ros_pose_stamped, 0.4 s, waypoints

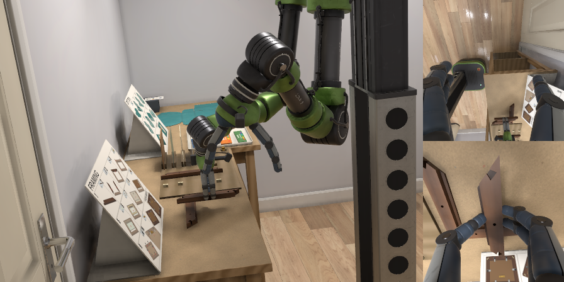R 426 -54 862, 0 0 -100, -1 100 0, 23, tips 0 -20 145, 12 20 146, -12 20 146. L 358 496 1132, 2 2 -100, 99 -14 2, 126, tips 0 75 145, 12 -74 147, -12 -74 147. Base. Camera 446 1558 1502, -3 -96 -28, -99 6 -11
right_pose: {position: {x: 0.4260, y: -0.0541, z: 0.8616}, orientation: {x: -0.004, y: 1.000, z: -0.001, w: 0.002}}
right_gripper: {position: 0.0230}
right_thumb: {thumb_x: 0.0000, thumb_y: -0.0197, thumb_z: 0.1454}
right_index: {index_x: 0.0115, index_y: 0.0203, index_z: 0.1465}
right_middle: {middle_x: -0.0115, middle_y: 0.0205, middle_z: 0.1461}
left_pose: {position: {x: 0.3583, y: 0.4963, z: 1.1318}, orientation: {x: -0.755, y: -0.656, z: -0.014, w: 0.001}}
left_gripper: {position: 0.1261}
left_thumb: {thumb_x: 0.0000, thumb_y: 0.0752, thumb_z: 0.1454}
left_index: {index_x: 0.0115, index_y: -0.0741, index_z: 0.1465}
left_middle: {middle_x: -0.0115, middle_y: -0.0741, middle_z: 0.1465}
base: {forward: 0.0000, left: 0.0000, turn_left: 0.000}

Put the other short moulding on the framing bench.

right_pose: {position: {x: 0.3940, y: 0.0346, z: 0.8557}, orientation: {x: -0.005, y: 1.000, z: -0.001, w: 0.001}}
right_gripper: {position: 0.0083}
right_thumb: {thumb_x: 0.0000, thumb_y: -0.0075, thumb_z: 0.1410}
right_index: {index_x: 0.0115, index_y: 0.0101, index_z: 0.1435}
right_middle: {middle_x: -0.0115, middle_y: 0.0114, middle_z: 0.1434}
left_pose: {position: {x: 0.3581, y: 0.4963, z: 1.1319}, orientation: {x: -0.755, y: -0.656, z: -0.014, w: 0.001}}
